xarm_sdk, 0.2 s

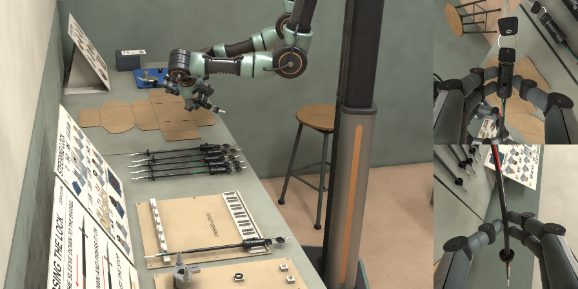R 515 -8 188, 48 85 -20, -1 24 97, 3, tips 0 -11 145, 12 9 146, -12 10 146. L 403 65 166, -17 -67 -73, 46 60 -65, 15, tips 0 16 144, 12 -17 146, -12 -17 146. Base. Camera 212 1824 804, 7 -91 -41, -100 -8 1
right.set_servo_cartesian([515.4, -8.3, 188.3, 101.9, 6.9, 151.9])
right.set_gripper_position(23)
right.move_thumb(0.0, -10.7, 144.8)
right.move_index(11.5, 9.5, 146.5)
right.move_middle(-11.5, 10.2, 146.1)
left.set_servo_cartesian([403.0, 64.8, 165.5, -138.0, 11.9, 153.0])
left.set_gripper_position(103)
left.move_thumb(0.0, 15.6, 144.5)
left.move_index(11.5, -16.5, 145.8)
left.move_middle(-11.5, -16.9, 145.9)
base.move(0.0, 0.0, 0.0)

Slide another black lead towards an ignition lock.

right.set_servo_cartesian([495.9, 1.7, 184.3, 101.9, 6.8, 152.0])
right.set_gripper_position(4)
right.move_thumb(0.0, -1.7, 140.8)
right.move_index(11.5, 3.3, 144.3)
right.move_middle(-11.5, 4.3, 144.0)
left.set_servo_cartesian([403.4, 65.0, 166.0, -138.0, 12.0, 153.1])
left.set_gripper_position(2)
left.move_thumb(0.0, -5.1, 134.0)
left.move_index(11.5, 1.3, 138.8)
left.move_middle(-11.5, 0.5, 139.2)
